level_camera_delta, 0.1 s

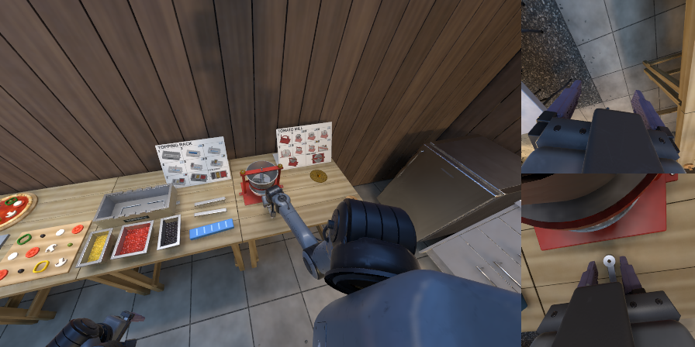R 50 903 565, -8 95 30, 97 0 25, 42. L -409 733 -22, 0 100 0, 28 0 96, 94. Base. Head -74 48. Camera 1748, 0 74 67, 100 0 0

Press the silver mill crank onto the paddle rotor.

R500512504500500500497 L500500500 B500500500 E501500
